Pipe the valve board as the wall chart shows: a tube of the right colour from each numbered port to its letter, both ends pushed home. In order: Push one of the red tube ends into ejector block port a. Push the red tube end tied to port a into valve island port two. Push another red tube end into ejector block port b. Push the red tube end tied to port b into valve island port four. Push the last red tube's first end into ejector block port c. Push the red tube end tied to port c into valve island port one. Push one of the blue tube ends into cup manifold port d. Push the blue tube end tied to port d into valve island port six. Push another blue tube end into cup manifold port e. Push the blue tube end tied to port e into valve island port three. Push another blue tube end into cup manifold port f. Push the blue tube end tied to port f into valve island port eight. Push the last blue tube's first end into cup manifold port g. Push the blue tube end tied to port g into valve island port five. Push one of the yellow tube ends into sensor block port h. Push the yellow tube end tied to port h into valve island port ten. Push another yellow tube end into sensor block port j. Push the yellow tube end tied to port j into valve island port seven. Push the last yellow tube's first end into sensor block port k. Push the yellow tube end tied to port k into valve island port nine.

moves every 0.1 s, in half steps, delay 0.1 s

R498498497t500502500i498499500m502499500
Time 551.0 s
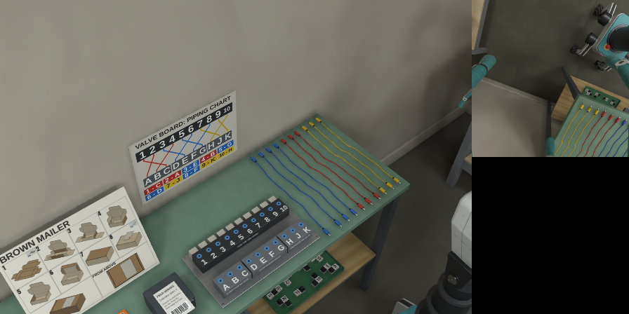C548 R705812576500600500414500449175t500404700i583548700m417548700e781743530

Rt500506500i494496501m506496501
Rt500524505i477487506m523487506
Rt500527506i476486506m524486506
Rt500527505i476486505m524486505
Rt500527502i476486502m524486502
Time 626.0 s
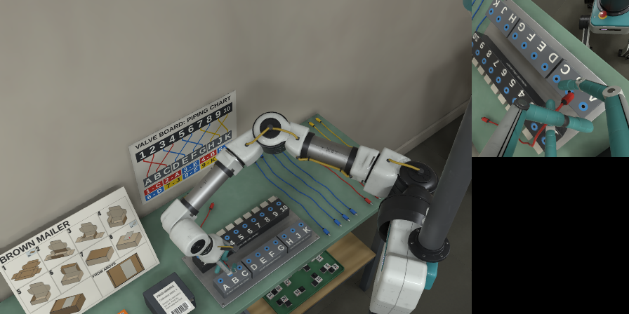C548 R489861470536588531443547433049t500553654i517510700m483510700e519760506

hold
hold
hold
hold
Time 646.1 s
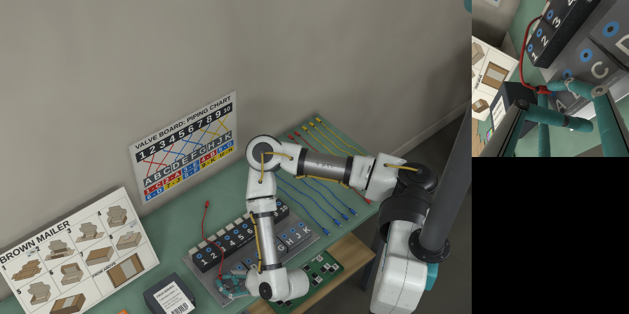C548 R481876460433562540546577456038t500553654i509496698m488493700e514769494

hold
hold
hold
R501502494506500501500
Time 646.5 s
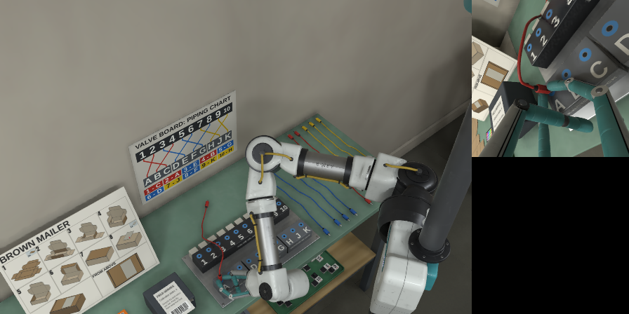C548 R481876460433562540546577456038t500553654i508496698m488493700e514770494

R501502494511500505500
R502504492516500506500
R500504493516500506500
hold
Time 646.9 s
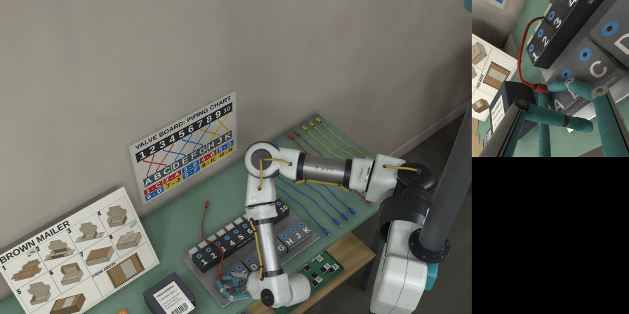C548 R482877460431558545544582462037t500553654i508497698m489494700e513773489

R501502497
hold
R501500497501500502500
hold
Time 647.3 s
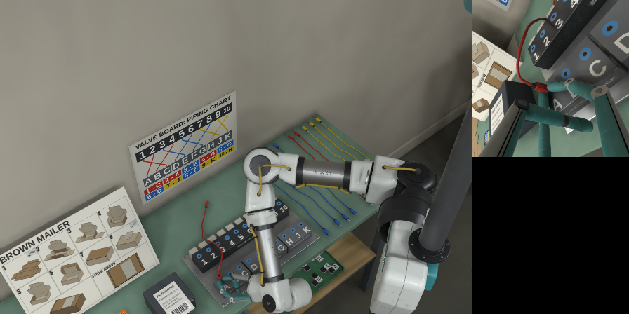C548 R482877460431556546543583464036t500553654i508497698m489494700e513774487

hold
R499500498
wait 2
R497502499
hold
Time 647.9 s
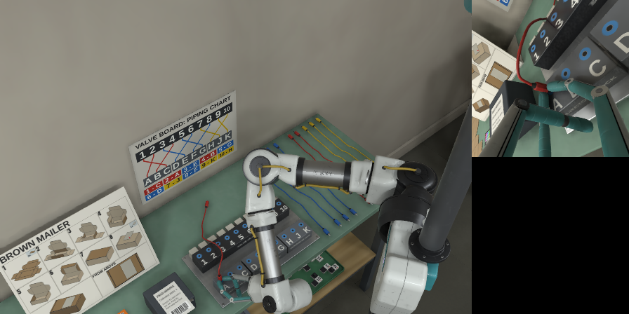C548 R482877460431555546543583464036t500553654i508496698m489494700e512774487

hold
hold
Ri496501499m504500499
R497500499
R497498499m504501499
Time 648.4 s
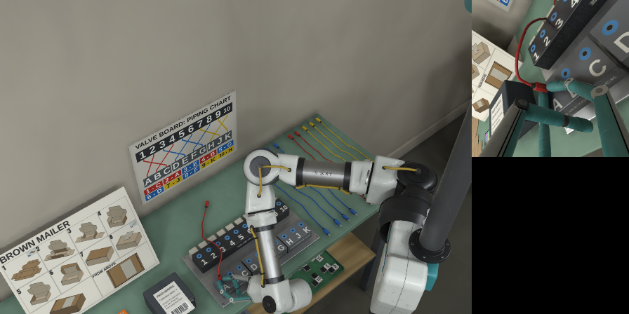C548 R482877460431555546543583464037t500553654i508496698m489494700e512774487

hold
hold
Ri497501500m502500500
hold
hold
Ri501501500m499501500
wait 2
Ri501501500m499501500
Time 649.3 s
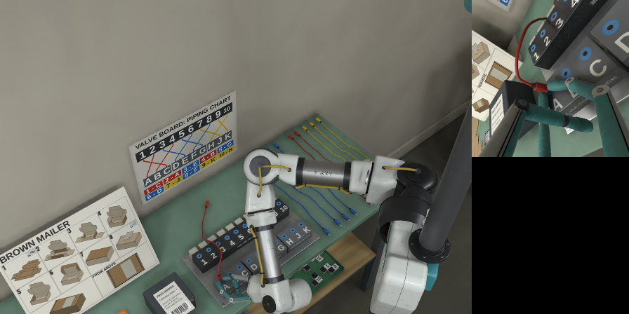C548 R481877460431556546543583464038t500553654i509496697m487495700e512774487

Ri501502500
Rm499501500
Rm499501500
Ri501502500
Rm499500500
Rm499500500
Rm499500500
Ri502502501m499501500
hold
Ri502503501m499501500
R500494500497500495500i516511503m496502500
R497488502490500485500
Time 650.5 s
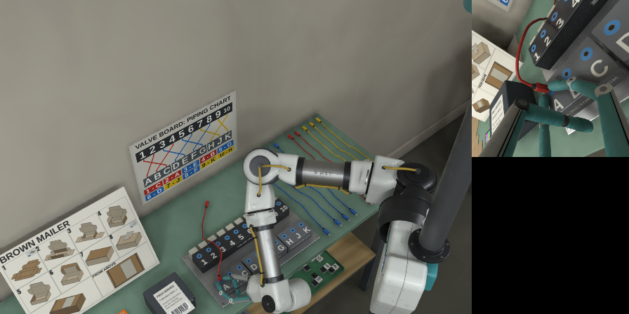C548 R481877460431556546543583464040t500553654i510497696m485497700e512774487

R492482506485500474500i516512503
R491480508480500466500i515514503e527434581
R488478508476498463500i510512503e535432585
R488476508473498460500i502508503e540436589
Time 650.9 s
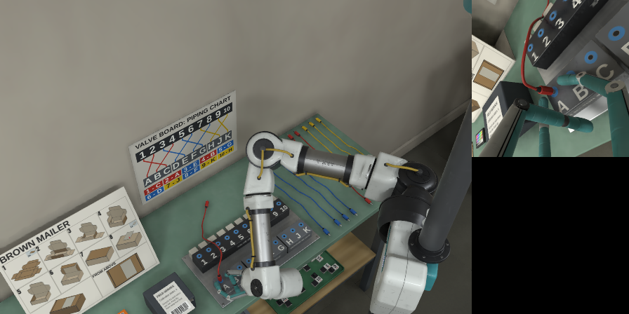C548 R480875461442571540556570456054t500553654i527507699m481498700e516764499

R487478506473498460500i492502502
R487476506473500460500i487497501
R486476504475500462500i490496500m501502500
R484476506475498462500m502506500
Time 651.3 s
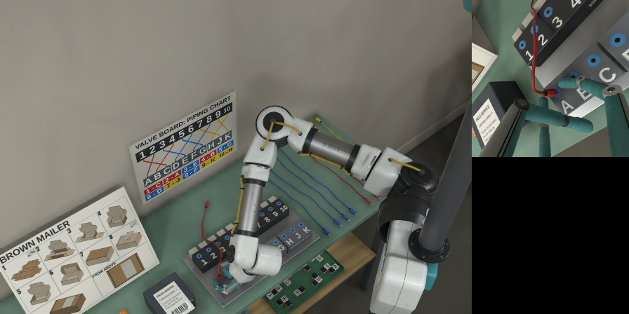C548 R479872462460588528570548448047t500553654i516507700m481499700e523757512

R484476506476498463500m503508500e540492560
R487480506477498465500m502507499e534500547
R489482505477498469500e525508538
R489486502480498473500
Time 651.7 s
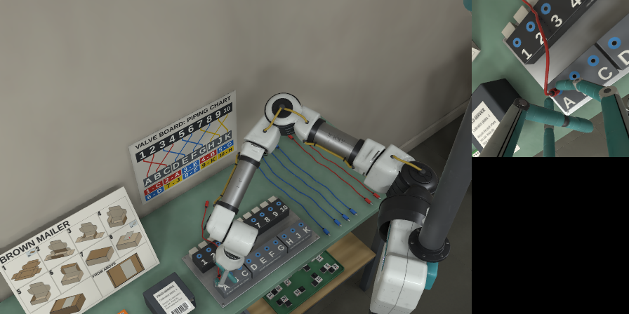C548 R478870462480597515579525443045t500553654i515507700m485507700e529756520

R489484502485500481500m500501500
R497494499492500488500m500501500
hold
hold
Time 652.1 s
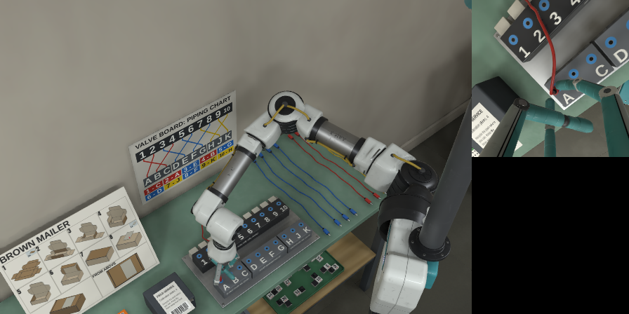C548 R478869462488599508580515442045t500553654i515507700m485508699e530757522

hold
Ri488499500m510495500
Ri490497500
Ri492497499
Ri496495498m504498500
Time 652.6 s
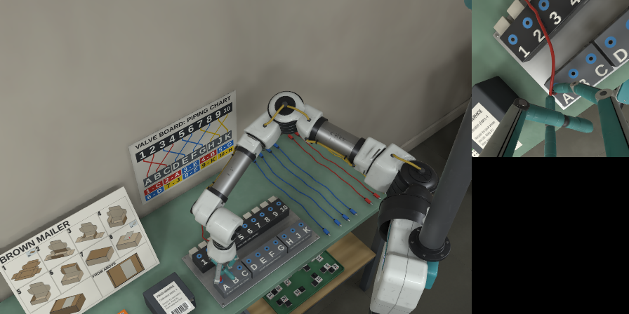C548 R478869462488599508580514442036t500553654i508506701m491505700e530757523

Ri493494496m506497499
Ri491493495m509497498
Ri488493494m511497497
Ri485495493m513497495
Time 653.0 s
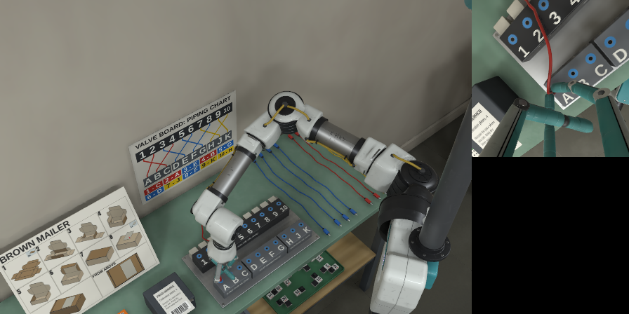C548 R478868462488599508580514442034t500553654i509502700m492503701e530757523

Ri484497494m515498494
Ri483499495m516499493
hold
hold
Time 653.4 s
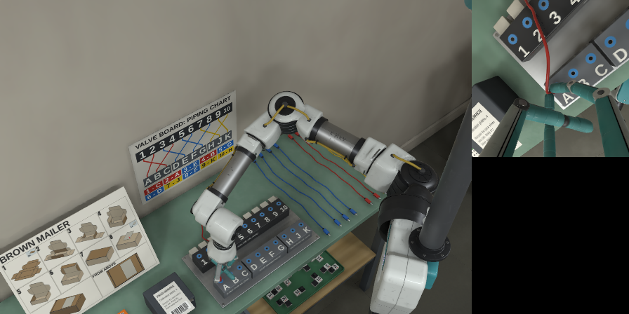C548 R478869462488599508580514442033t500553654i507501699m492503700e530757523

R503498498i498503501m505500499
R507500496i498504501m507499498
R509500496i497505501m510498497
R511502495i495505501m512497496
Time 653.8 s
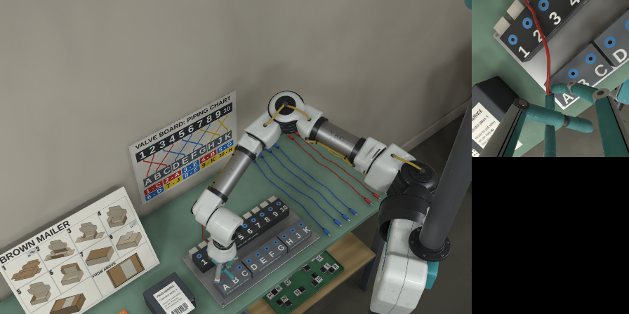C548 R478868462488599508580514442034t500553654i507502700m492504700e531757523

Ri494506501m514497496
Ri492506500m515496495
Ri496497497m499500500
Ri498488495m494502501
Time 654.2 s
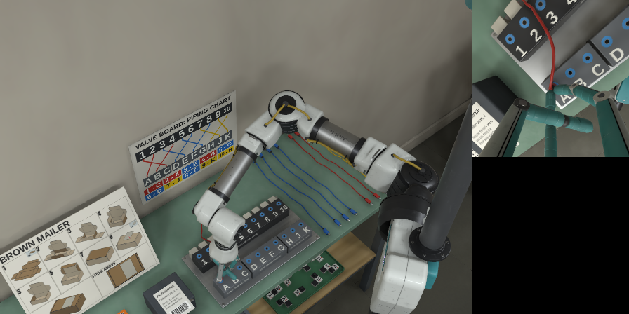C548 R479869462488599508580514442031t500553654i504511702m500501698e531757523

Ri501489497m488505503
Ri501488497m491506503
Ri501495499m497503501
Ri501499501m504500500
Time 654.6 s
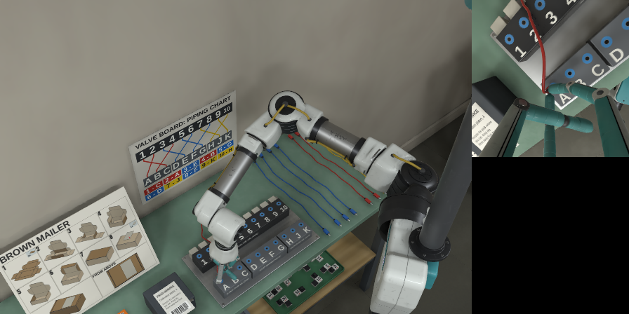C548 R479869462488599508580514442034t500553654i506499698m489505701e531757523

Ri500505502m506498499
Ri499506502m505497499
Ri498508501m506496498
R502500496i497508501m507495497
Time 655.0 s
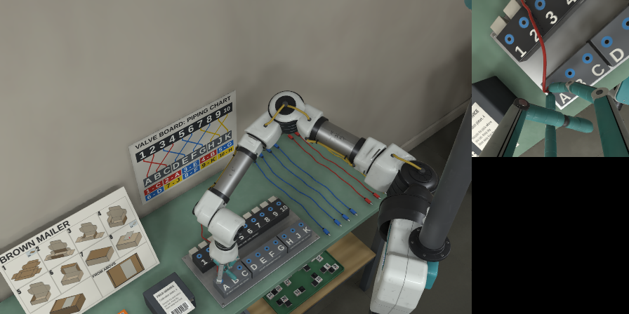C548 R479869462488599508580514442033t500553654i507501699m492505701e531757523

R502502496i497507500m507495496
Ri499500500m503498498
Ri501495499m498502501
hold
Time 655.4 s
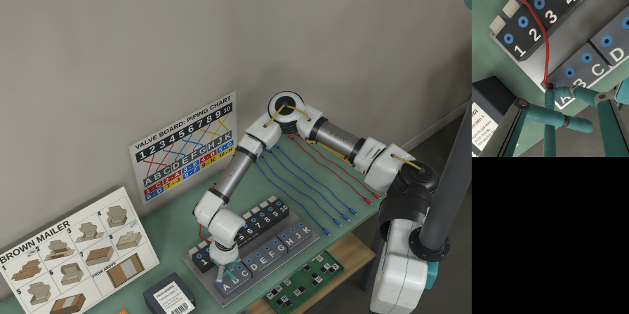C548 R479869462488599508580514442030t500553654i505508700m499499697e530758523

Ri500496499m496504502
R502498499
hold
hold
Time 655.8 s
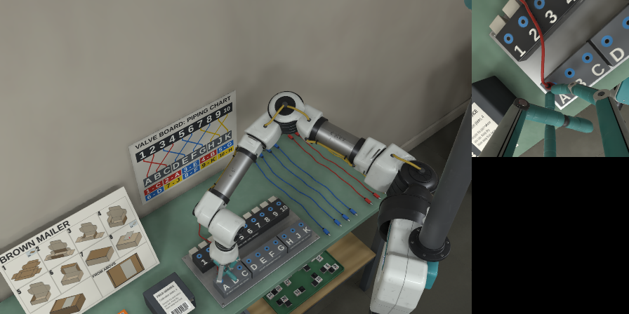C548 R479869462488599508580514442032t500553654i506504700m494503699e530758523

hold
R501500497
R498502497
hold
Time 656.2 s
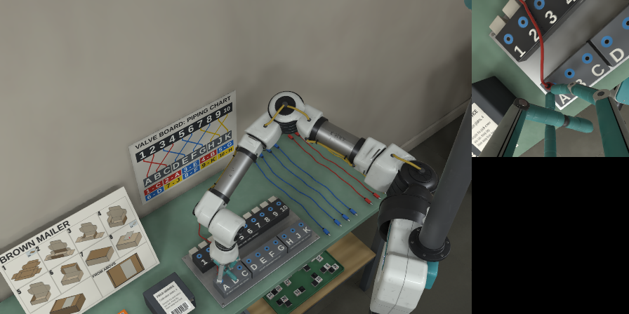C548 R479869462488599508580514442032t500553654i506504700m494503699e531758523

hold
hold
hold
hold
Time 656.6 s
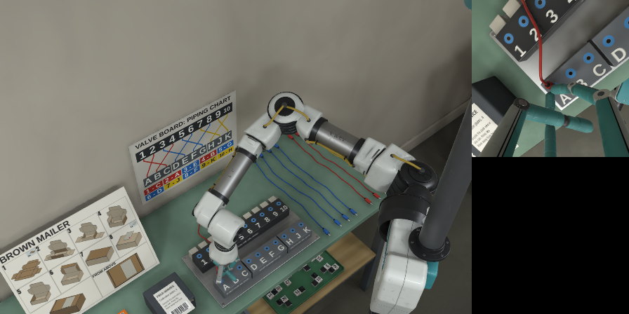C548 R479870462488599508580514442032t500553654i506504700m494503699e530758523

hold
R501500497
R501502497
hold
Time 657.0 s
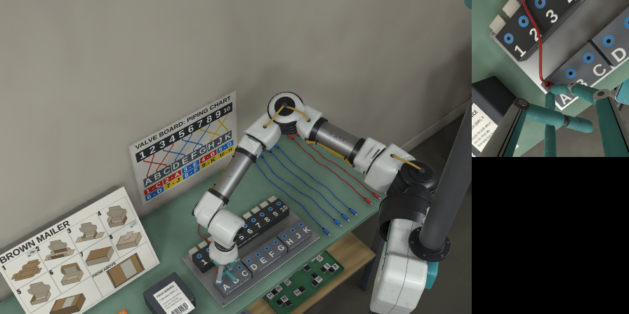C548 R479870462488599508580514442032t500553654i506504700m494503699e530758523

hold
hold
Ri511506500m491506500
Rm489507500
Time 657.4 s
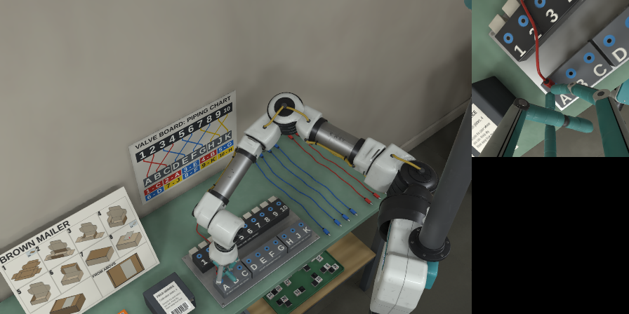C548 R479870462488599508580514442032t500553654i506504699m494503699e530758522

hold
hold
hold
hold
